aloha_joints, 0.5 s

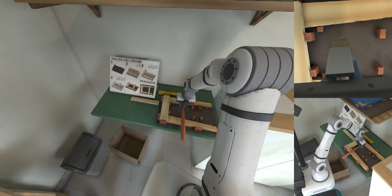R joints -23 29 111 -1 31 5, 544 205 899, 15 5 -99, 32 -95 0, 16. Torso joints 477. Base. Head 29 47. Camera -7 189 1508, 60 33 -73, 49 -87 0
[-0.405, 0.500, 1.945, -0.022, 0.542, 0.094, 0.15, 0.477, 0.000, 0.000, 0.000, 0.507, 0.821]

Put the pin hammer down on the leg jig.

[-0.372, 0.617, 1.913, -0.025, 0.443, 0.106, 0.00, 0.477, 0.000, 0.000, 0.000, 0.509, 0.821]
